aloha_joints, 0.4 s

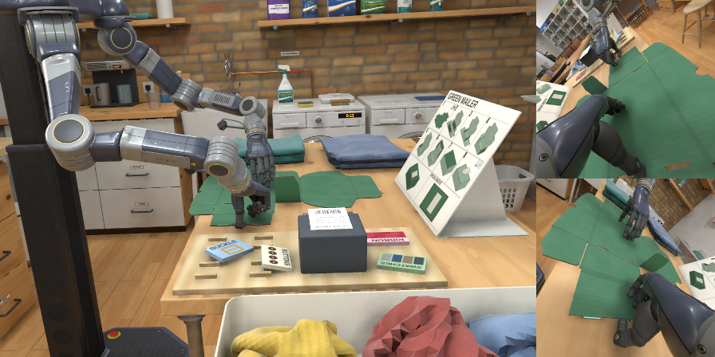R joints 57 46 -76 60 87 -65 -80, 508 -251 858, 3 6 -100, 37 93 7, 25, tips 16 19 107, 16 74 107, 6 43 74, -10 40 66, -21 39 60. L joints 34 48 -81 65 82 -56 -61, 506 54 874, 2 -4 -100, -18 98 -4, 96, tips 15 15 122, 21 -106 124, 4 -105 125, -13 -107 122, -28 -104 102. Torso joints 695. Base. Camera 628 -1327 1283, -6 96 -28, 100 5 -5
[0.586, 0.840, -1.412, 1.143, 1.438, -0.976, -1.063, 1.00, 0.015, 0.015, 0.122, 0.021, -0.106, 0.124, 0.004, -0.105, 0.125, -0.013, -0.107, 0.122, -0.028, -0.104, 0.102, 0.996, 0.801, -1.334, 1.044, 1.510, -1.140, -1.392, 0.26, 0.016, 0.019, 0.107, 0.016, 0.074, 0.107, 0.006, 0.043, 0.074, -0.010, 0.040, 0.066, -0.021, 0.039, 0.060, 0.695, 0.000, 0.000, 0.000]

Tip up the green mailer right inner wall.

[0.566, 0.834, -1.415, 1.105, 1.440, -0.973, -1.079, 0.95, 0.013, 0.008, 0.123, 0.021, -0.106, 0.124, 0.003, -0.106, 0.127, -0.013, -0.107, 0.122, -0.028, -0.104, 0.102, 0.996, 0.820, -1.354, 1.061, 1.530, -1.137, -1.367, 0.26, 0.016, 0.019, 0.107, 0.016, 0.076, 0.108, 0.006, 0.043, 0.074, -0.010, 0.040, 0.066, -0.021, 0.039, 0.060, 0.694, 0.000, 0.000, 0.001]
